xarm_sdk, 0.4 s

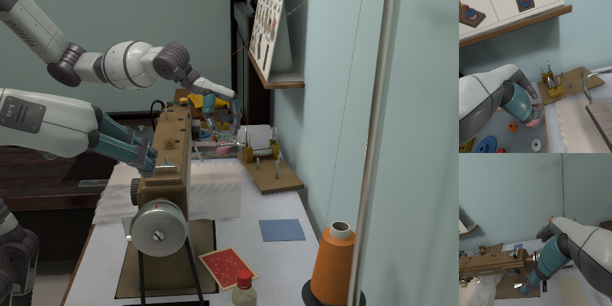R 552 -452 305, 12 70 -71, 98 -18 0, 119, tips 21 -14 152, 30 130 154, 6 130 155. L 702 193 84, 16 -25 -96, -95 -31 -8, 13, tips 22 -35 153, 23 -81 155, 8 -55 92. Base. Camera 750 -984 547, -3 91 -41, 100 3 -2
right.set_servo_cartesian([552.1, -452.0, 305.2, -179.8, -45.1, 79.6])
right.set_gripper_position(850)
right.move_thumb(21.4, -13.6, 151.9)
right.move_index(29.9, 129.6, 153.6)
right.move_middle(5.8, 130.3, 154.5)
left.set_servo_cartesian([702.1, 192.8, 83.8, -175.4, -16.4, -73.3])
left.set_gripper_position(89)
left.move_thumb(21.5, -34.9, 153.0)
left.move_index(23.4, -81.1, 155.1)
left.move_middle(8.4, -54.5, 92.5)
base.move(0.0, 0.0, 0.0)

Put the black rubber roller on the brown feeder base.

right.set_servo_cartesian([551.9, -452.3, 305.6, -179.8, -45.0, 79.7])
right.move_thumb(21.3, -13.4, 152.0)
right.move_index(30.0, 129.5, 153.6)
right.move_middle(5.7, 130.2, 154.5)
left.set_servo_cartesian([586.5, 216.3, 74.6, -174.8, 12.7, -77.5])
left.set_gripper_position(91)
left.move_thumb(21.6, -34.3, 153.0)
left.move_index(23.3, -81.3, 155.1)
left.move_middle(8.6, -54.6, 92.2)
base.move(-0.1, 0.0, 0.0)
